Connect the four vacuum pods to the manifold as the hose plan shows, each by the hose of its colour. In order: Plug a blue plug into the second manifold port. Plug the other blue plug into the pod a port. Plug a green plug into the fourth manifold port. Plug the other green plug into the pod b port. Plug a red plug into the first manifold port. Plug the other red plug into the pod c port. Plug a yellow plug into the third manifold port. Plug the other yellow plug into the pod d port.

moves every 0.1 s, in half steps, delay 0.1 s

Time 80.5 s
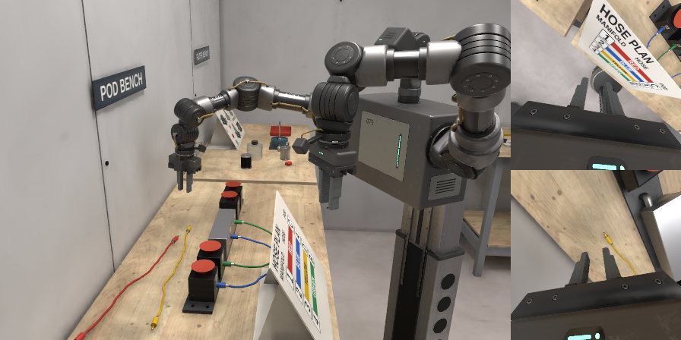C519 R437645615494600503590507456025e490562641 L540591460500600500462500593028e604515449

R500498504 B500500545
B500500532
R500500504 L498500503 B500500520
R498502506
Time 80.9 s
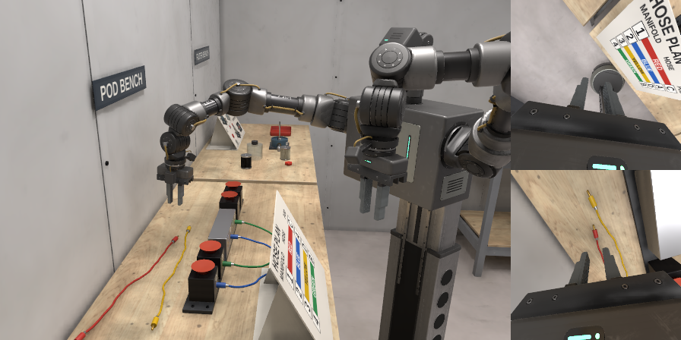C519 R433645584493600502596507472025e483562621 L561591447499600500447499585028e623515447

R498502506 L495498504
hold
hold
hold
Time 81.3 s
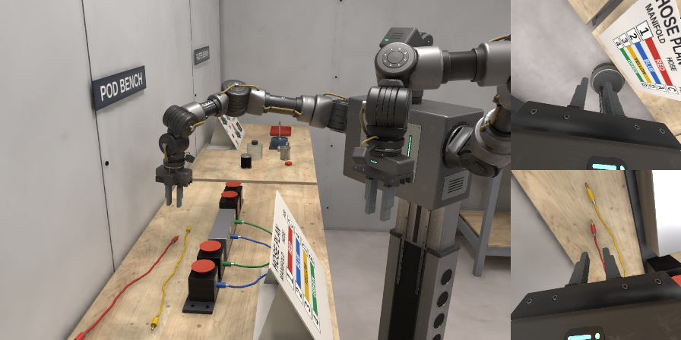C519 R433645582493600502596507473025e482562620 L562591447500600500446500584028e624515447

hold
R500508500
R501520503
R498532506
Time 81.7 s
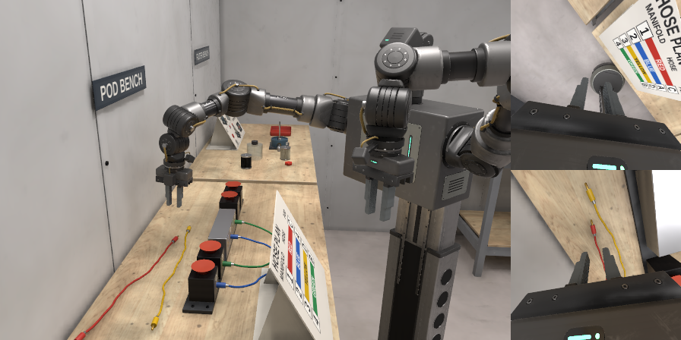C519 R433645582493600502596507473025e482562620 L562591447500600500446500584028e624515447

R497538505
R497548505
R497556505500502500500
R497562505
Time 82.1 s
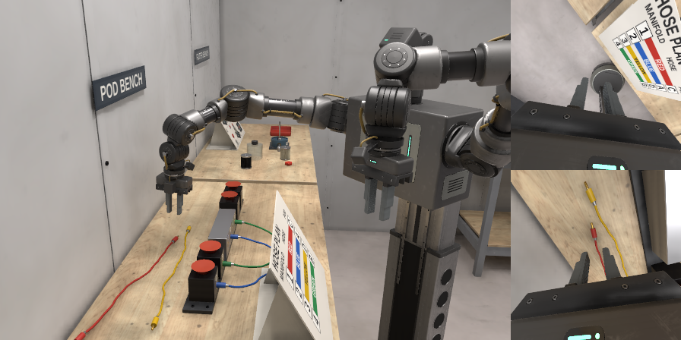C519 R433654583494600502596507473025e482567620 L562591447500600500446500584028e624515447

R496560507
R497554508
R497546508
R499536504
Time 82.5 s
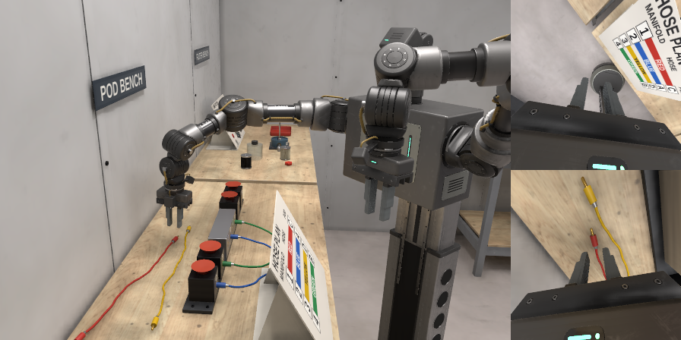C519 R432666584494600502596506472025e481575619 L562591447500600500446500584028e624515447

R501524503
R502512501
R502504501
hold
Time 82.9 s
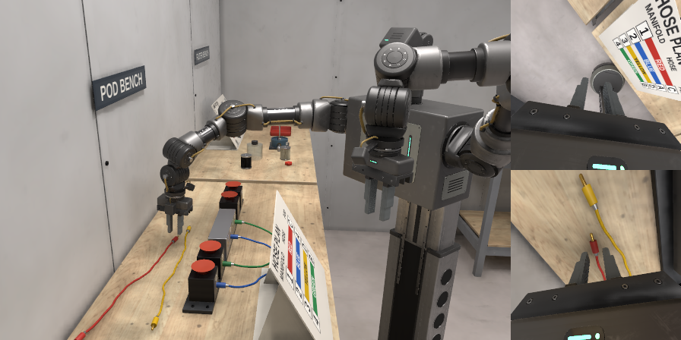C519 R432672585494600502596507472025e481579618 L562591447500600500446500584028e624515447

hold
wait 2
R499502502
R499506502500502500500
R498510503
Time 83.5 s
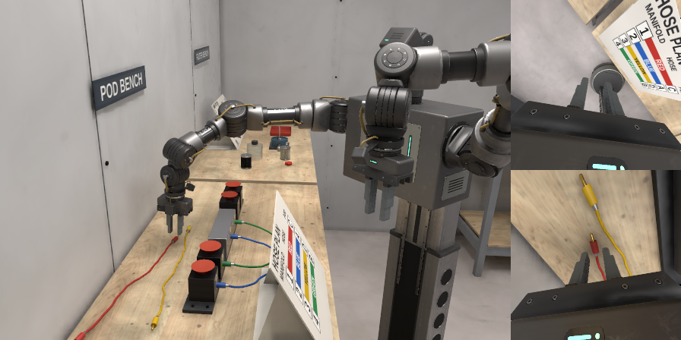C519 R432672585494600502596507472025e481579619 L562591447500600500446500584028e624515447

R496510502
R496510502
R497512501500502500500
R500512500
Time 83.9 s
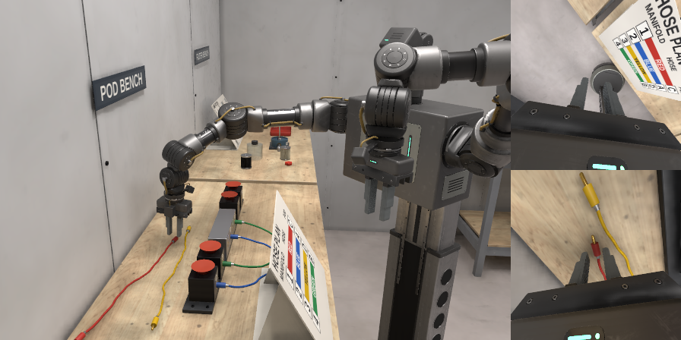C519 R431675586494600502596506471025e481581618 L562591447500600500446500584028e624515447

R500512500
R499510502
R499510502
R499510502
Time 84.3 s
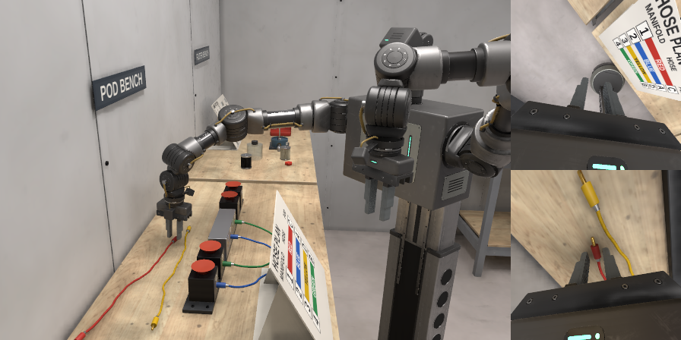C519 R431677586494600502595506470025e481583617 L562591447500600500446500584028e624515447

R500512500
R500512500
R500508500
R500504500
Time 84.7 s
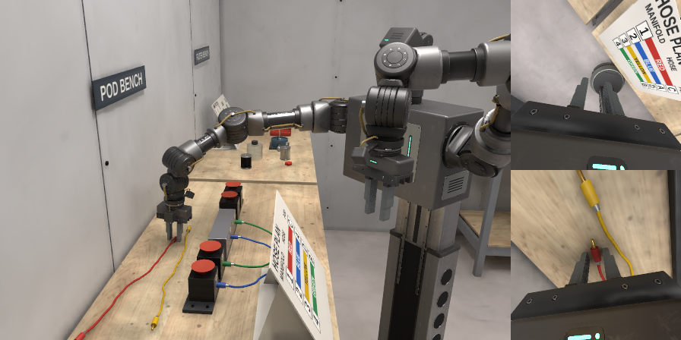C519 R431680586494600502595506471025e481585616 L562591447500600500446500584028e624515447

R500502500
hold
hold
R500500500500500500475
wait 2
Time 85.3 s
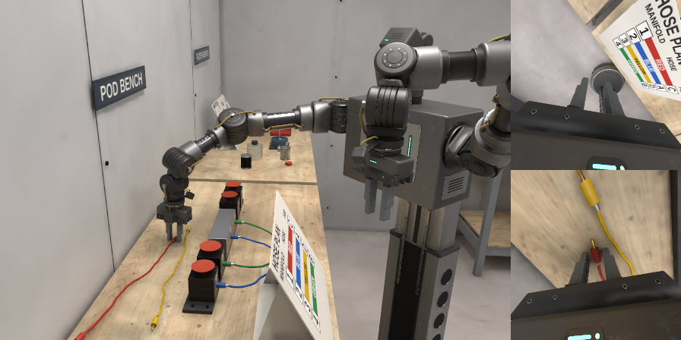C519 R431680586494600502595506470024e481585616 L562591447500600500446500584028e624515447

hold
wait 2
R500490500
R500480500
R501468498
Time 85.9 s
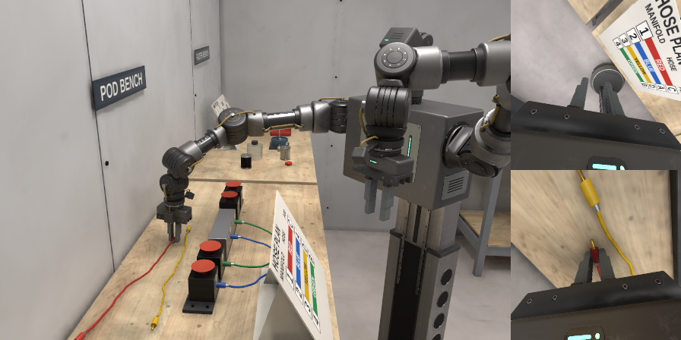C519 R431680586494600502595506471014e481585616 L562591447500600500446500584028e624515447

R502462497501500503500
R501452498e497460512
R500444500501500503500
R501440498501500503500
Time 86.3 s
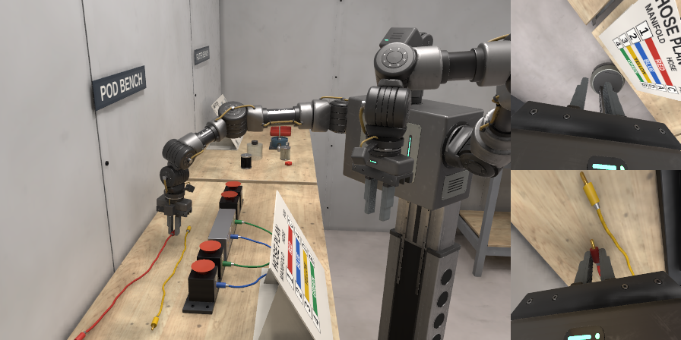C519 R431672586492600502595508471014e481579618 L562591447500600500446500584028e624515447

R502440497499498504500
R501440496499498504500
R498440499499498504500
R497440501499498504500
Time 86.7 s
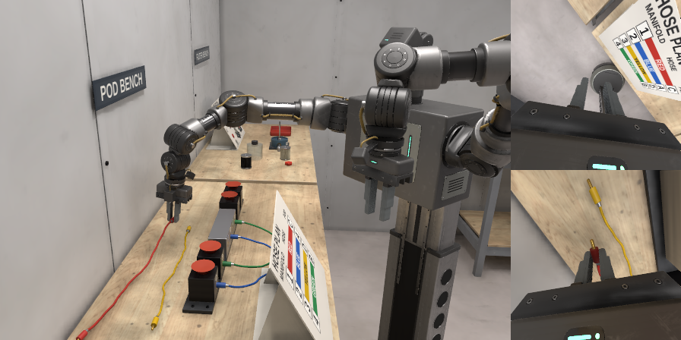C519 R431659585489599502595511471014e481570622 L562591447500600500446500584028e624515447

R496440502500500507500
R498440499500500507500
R500440500498498506500
R501440498497496508500e508460517
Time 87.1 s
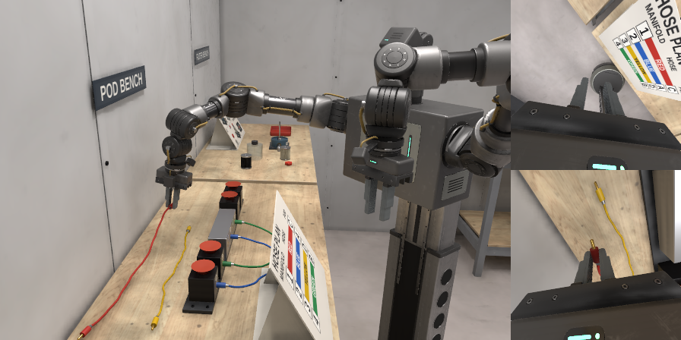C519 R430646585484599501595515472014e482563626 L562591447500600500446500584028e624515447

R501440498499496509500
R499440497499498509500
R495440497498498511500
R495442497497496512500e512458518
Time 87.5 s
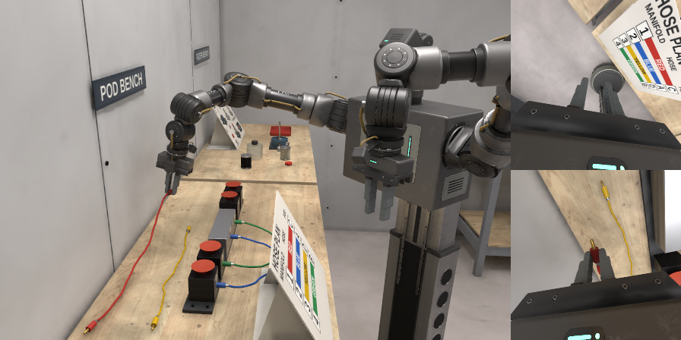C519 R430633585478598500594521474014e484555630 L562591447500600500446500584028e624516448

R495442497498494513500
R495440497498494513500
R496438495497496512500
R496440495497496512500e515466517
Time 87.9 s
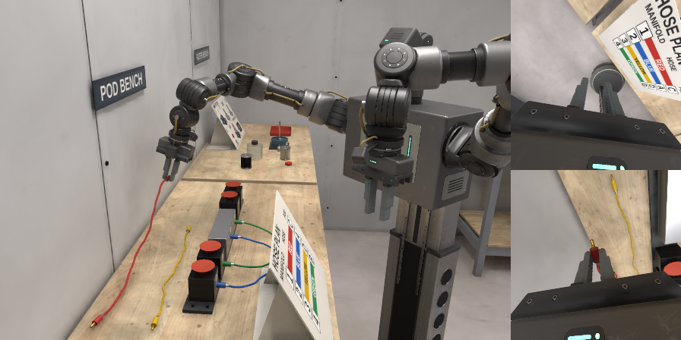C519 R429621584469595497593529477014e486547634 L562591447500600500446500584028e624515447

R495440497497496515500
R497440498497494515500
R499438497497494515500
R501440496497494515500
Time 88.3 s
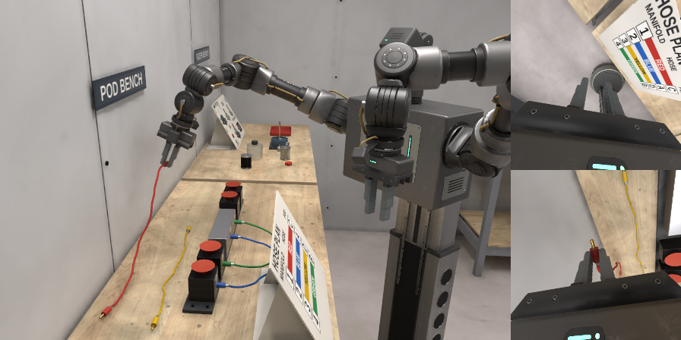C519 R428608583460591494590538479014e489541637 L562591447500600500446500584028e624515447

R501440496498496513500
R501440496498494513500
R499440494498494513500
R496440495497494515500e516474513
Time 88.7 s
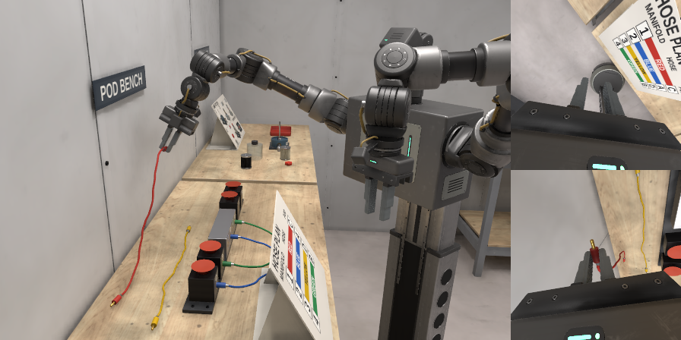C519 R428595582451587490586547482014e492536641 L562591447500600500446500584028e624515447

R495438497497494515500
R497438501497494515500
R501438503497494515500
R501440503499492516500
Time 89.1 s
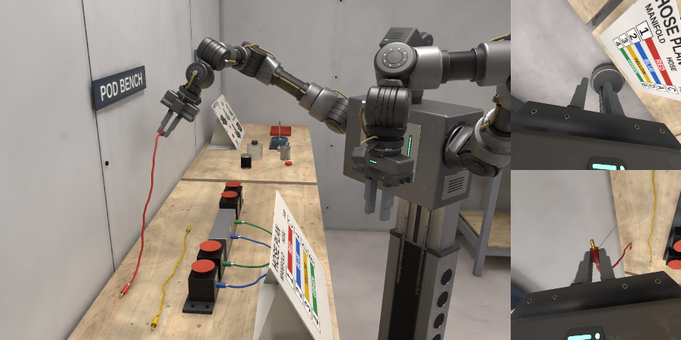C519 R427582582442581487582556485014e496531644 L562591447500600500446500584028e624515447

R500440500499492516500
R498438499499492516500
R500436500499492516500e519478515
R500436500499492516500
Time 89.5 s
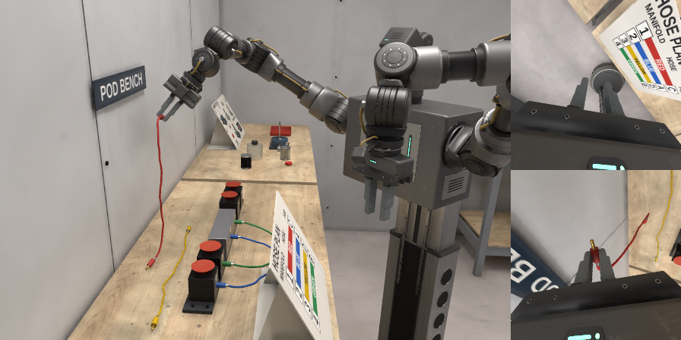C519 R427569582434573482575565489014e499528647 L562591447500600500446500584028e624515447

R502438501499492516500
R502438501500492514500
R502440501503492514500
R503440499503492514500
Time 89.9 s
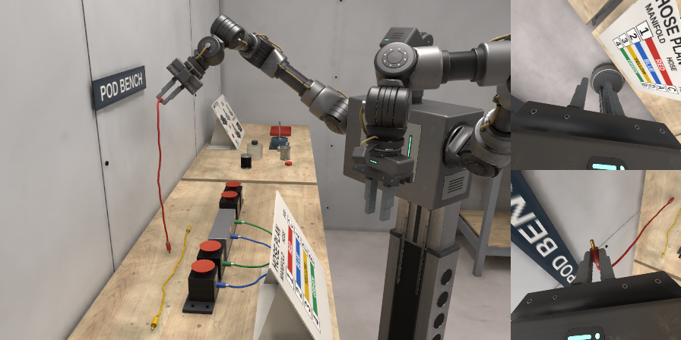C519 R428556582428565478568573493014e502524650 L562591447500600500446500584028e624515447

R506442499502492511500
R508440498502492511500e519478503
R510440499503492509500
R516440501503492509500
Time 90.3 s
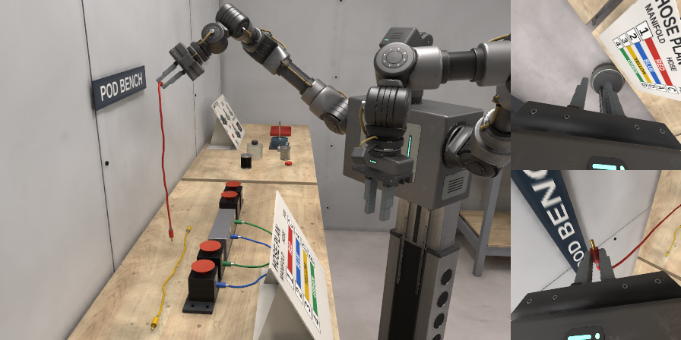C519 R429544582424559475561579499014e506520651 L562591447500600500446500584028e624515447

R519440500503492509500
R519442500503492509500
R518444498504490508500
R517452499506492506500
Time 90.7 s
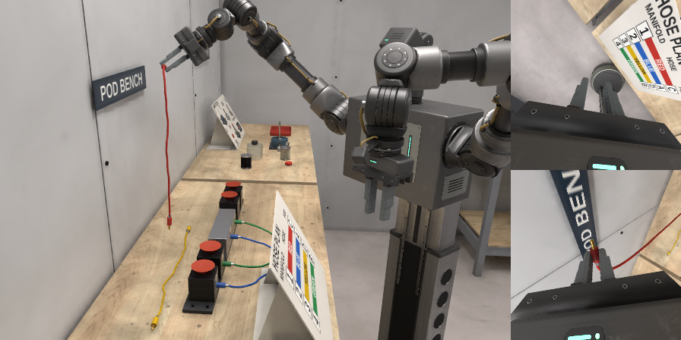C519 R432531582421555471556583505014e509516652 L562591447500600500446500584028e624515447

R516460501504494505500
R514470500502494504500
R510478499
R504486501
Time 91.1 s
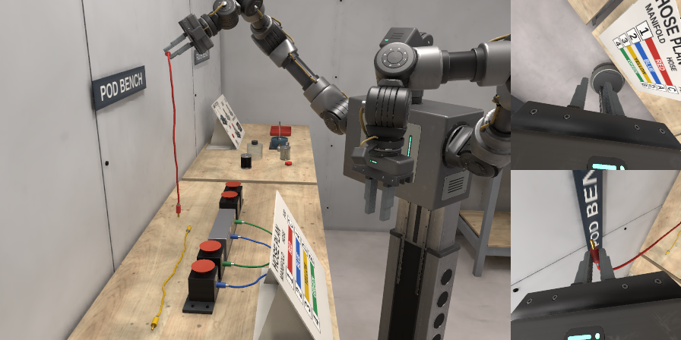C519 R436522582421553469552585511014e512513652 L562591447500600500446500584028e624515447

hold
hold
hold
hold
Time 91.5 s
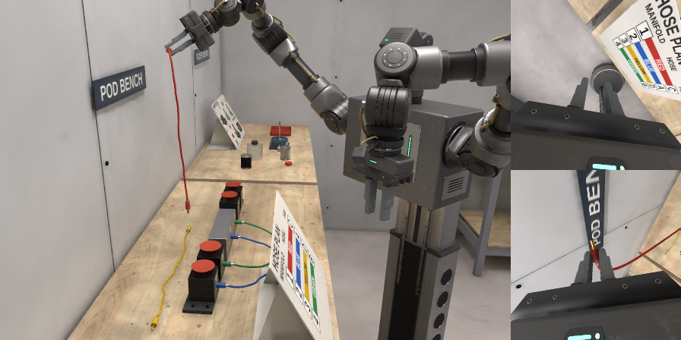C519 R436521582421552468552585511014e513512651 L562591447500600500446500584028e624515447

hold
hold
hold
hold
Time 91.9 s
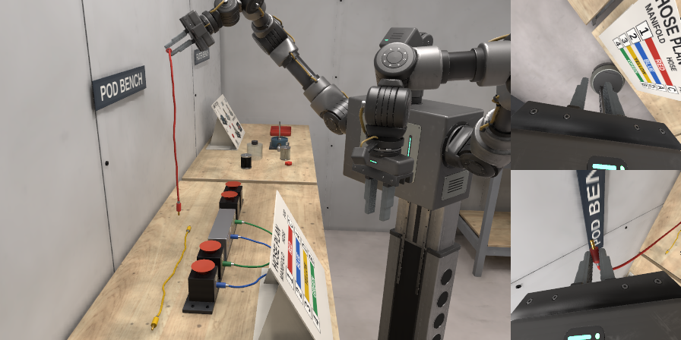C519 R436521582421552468552585511014e513512651 L562591447500600500446500584028e624515447

hold
hold
hold
hold
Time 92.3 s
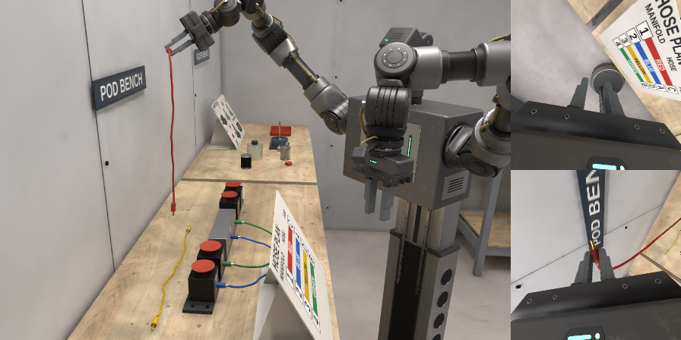C519 R436521582421553468552585511014e513512651 L562591447500600500446500584028e624515447

hold
hold
hold
hold
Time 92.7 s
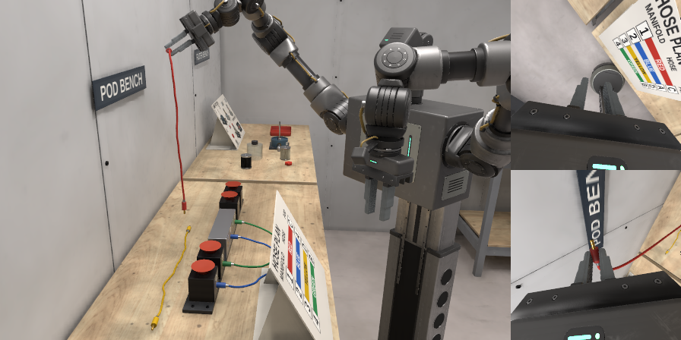C519 R436521582421552468552585511014e513512651 L562591447500600500446500584028e624515447

hold
hold
hold
hold
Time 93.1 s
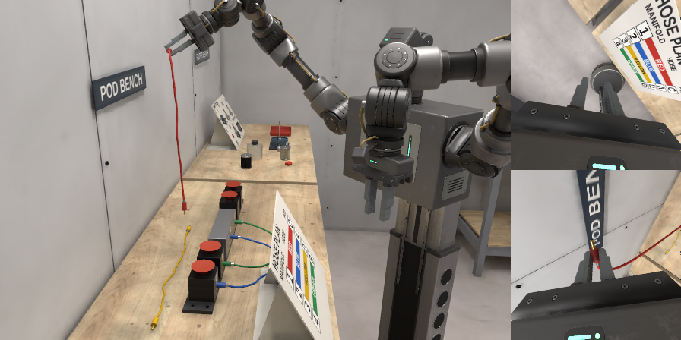C519 R436521582421552468552585511014e513512651 L562591447500600500446500584028e624515447

hold
hold
hold
hold
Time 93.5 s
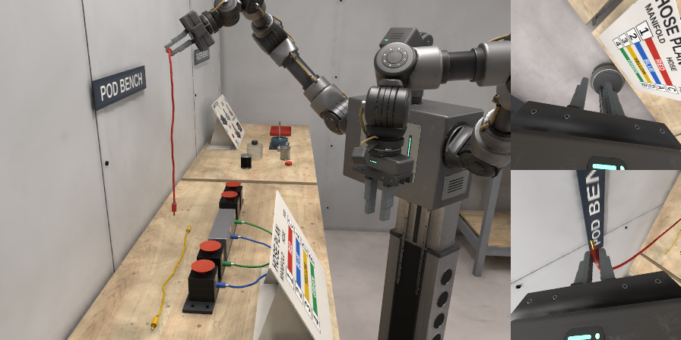C519 R436521582421552468552585511014e513512651 L562591447500600500446500584028e624515447

hold
hold
hold
hold
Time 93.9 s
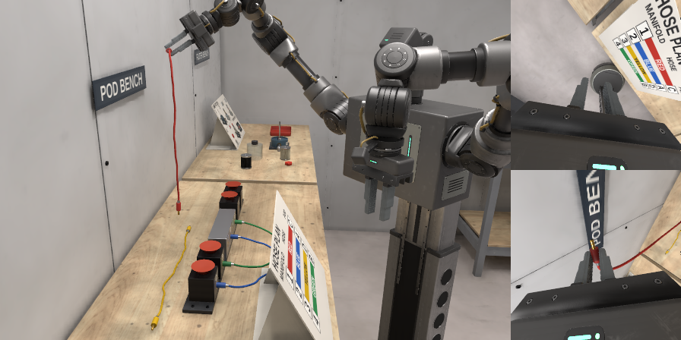C519 R436521582421552468552585511014e513512651 L562591447500600500446500584028e624515447

hold
hold
hold
hold
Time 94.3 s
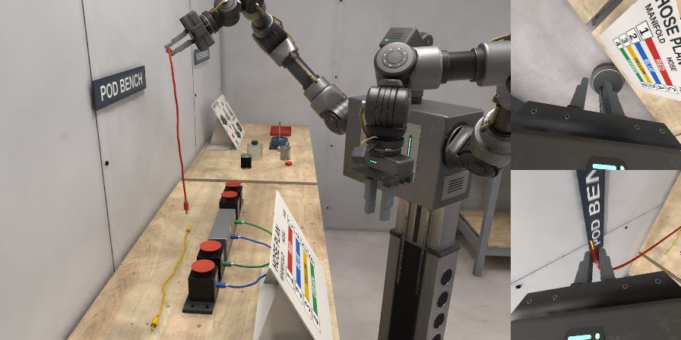C519 R436521582421552468552585511014e513512651 L562591447500600500446500584028e624515447

hold
hold
hold
hold
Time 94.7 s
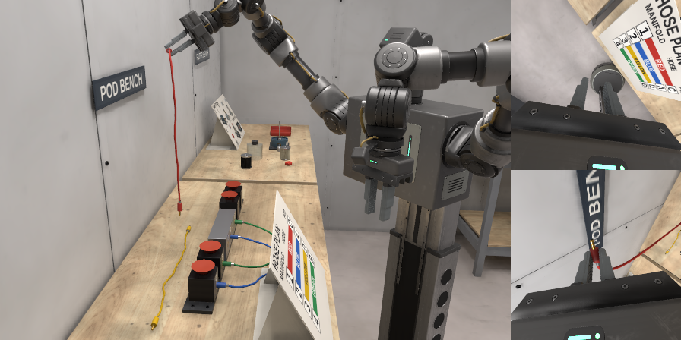C519 R436521582421552468552585511014e513512651 L562591447500600500446500584028e624515447

hold
hold
hold
hold
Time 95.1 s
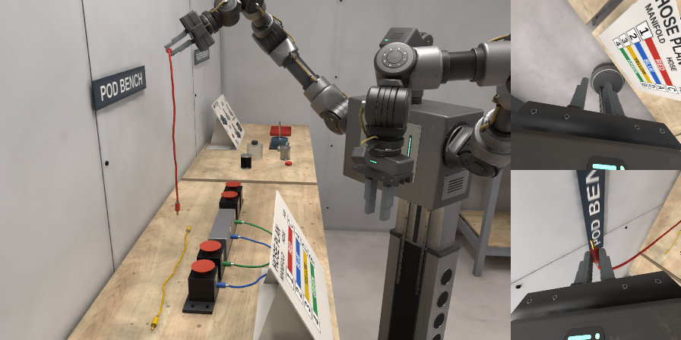C519 R436521582421552468552585511014e513512651 L562591447500600500446500584028e624515447

hold
hold
hold
hold
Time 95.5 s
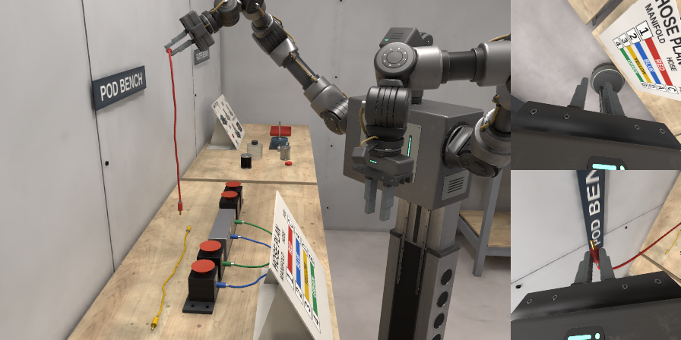C519 R436521582421552468552585511014e513512651 L562591447500600500446500584028e624515447

hold
B500500496
B500500486
B500500472
R498500506 L498498503 B500500459
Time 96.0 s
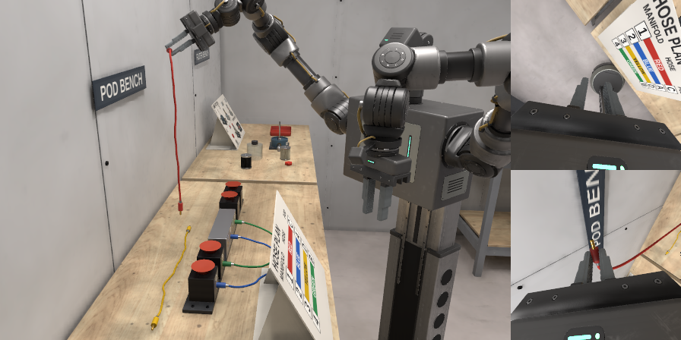C519 R436521585420553470552585510014e514512653 L560591448500600500448499585028e622515447

Re507496504 L496498507 B500500448
R500500509 B500500438
R502500505 B500500431
R503500503 B500500428
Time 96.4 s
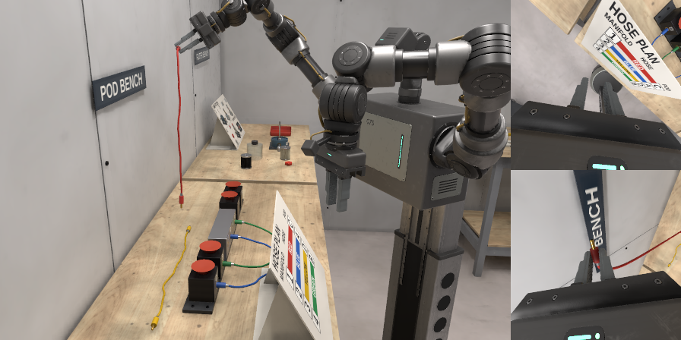C519 R439521614417553482553585502014e528512670 L540591460500600500461500592028e602515450

L500500500 B500500427
R502498501 B500500428
B500500432
B500500440
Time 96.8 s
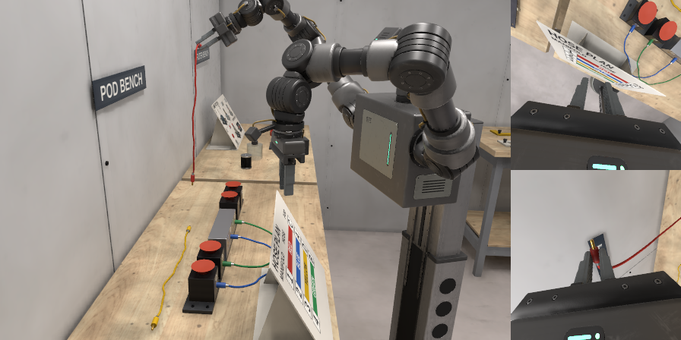C519 R452521655415552501552585490014e550512690 L516591482500600500483500598028e573515459

L502498498 B500500450
R501498494 B500500460
R500498492502500500500 L502500494 B500500473
B500500487
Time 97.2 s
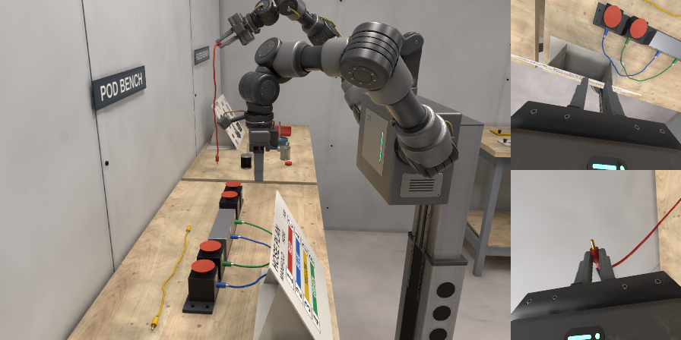C519 R466521682416552514550585482014e569512700 L502590501500600500498500600028e555515469

R498498492 L502502494
hold
hold
hold
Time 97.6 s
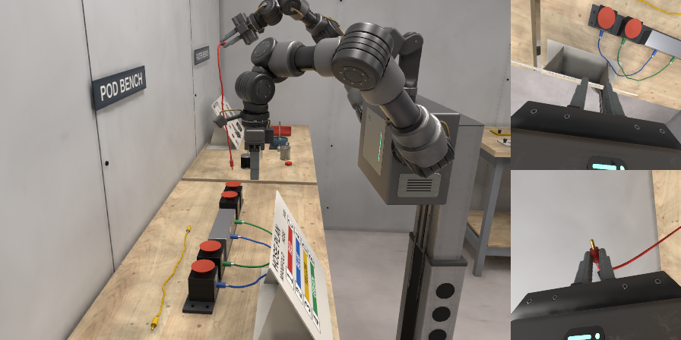C519 R468521685416552517550585481014e571512701 L501591503500600500501500600028e553515470

hold
hold
hold
hold
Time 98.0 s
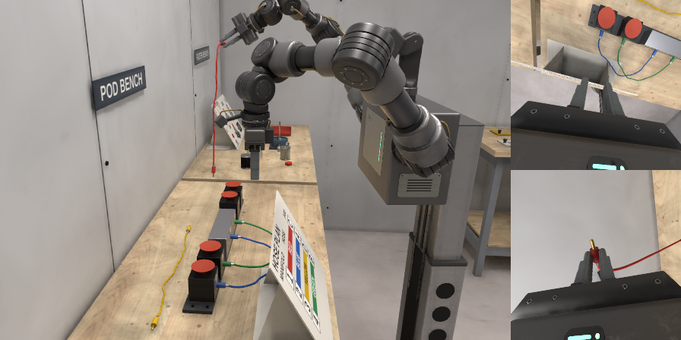C519 R468521685416552517550585481014e571512701 L501591503500600500501500600028e553515470

hold
hold
hold
hold
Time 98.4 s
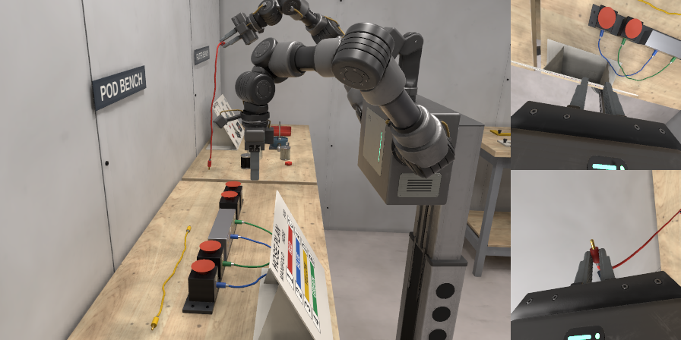C519 R468521685416552517550585481014e571512701 L501591503500600500501500600028e553515470

hold
hold
hold
hold
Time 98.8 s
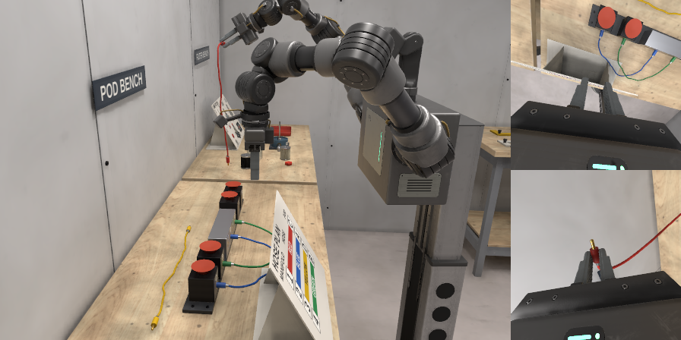C519 R468521685416552517550585481014e571512701 L501591503500600500501500600028e553515470

hold
hold
hold
hold
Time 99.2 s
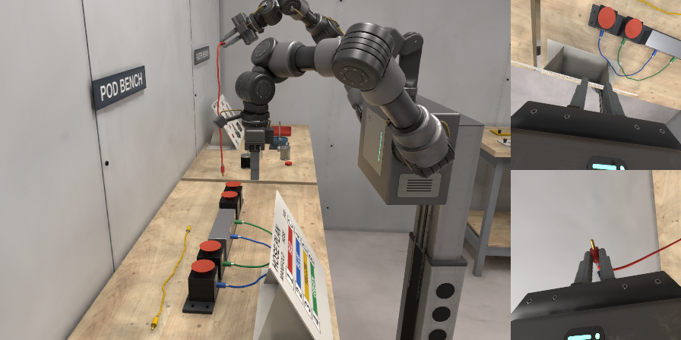C519 R468521685416552517550585481014e571512701 L501591503500600500501500600028e553515470

hold
hold
hold
hold
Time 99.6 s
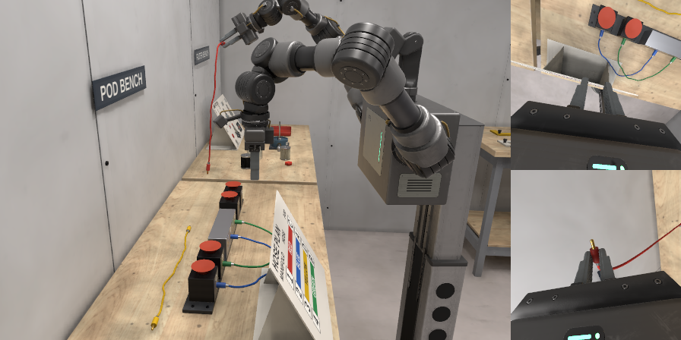C519 R468521685416552517550585481014e571512701 L501591503500600500501500600028e553515470

hold
hold
hold
hold
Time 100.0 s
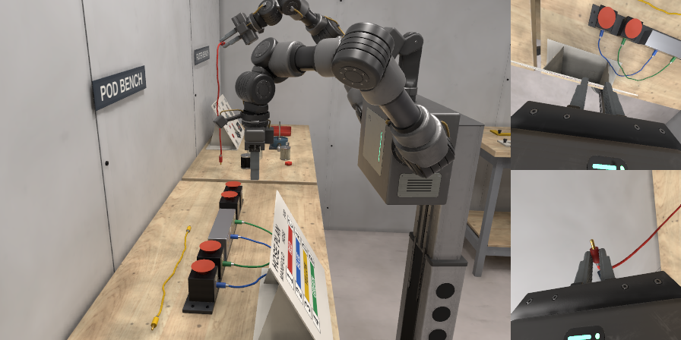C519 R468521685416552517550585481014e571512701 L501591503500600500501500600028e553515470

hold
hold
hold
hold
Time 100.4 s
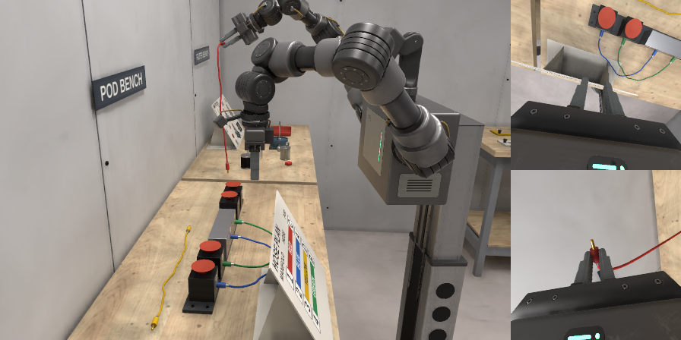C519 R468521685416552517550585481014e571512701 L501591503500600500501500600028e553515470

hold
hold
hold
hold
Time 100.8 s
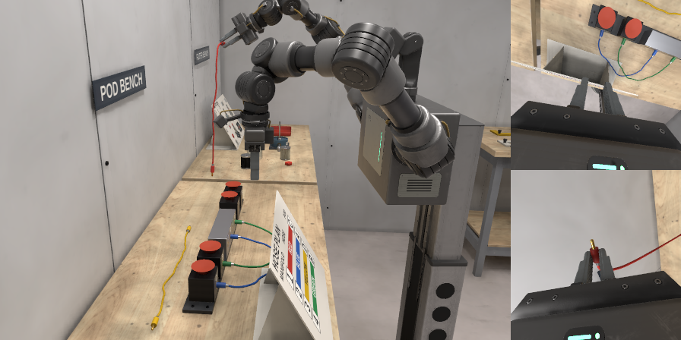C519 R468521685416552517550585481014e571512701 L501591503500600500501500600028e553515470

hold
hold
hold
hold
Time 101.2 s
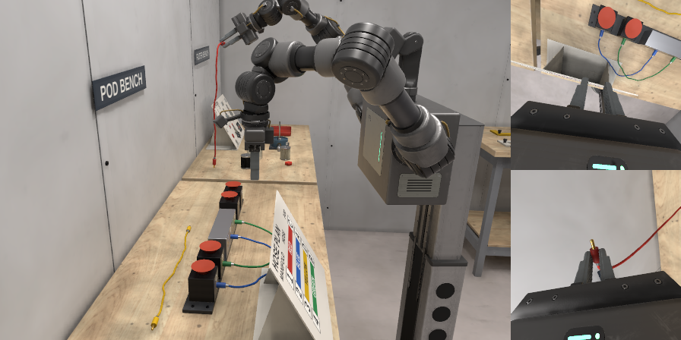C519 R468521685416552517550585481014e571512701 L501591503500600500501500600028e553515470

hold
hold
hold
hold
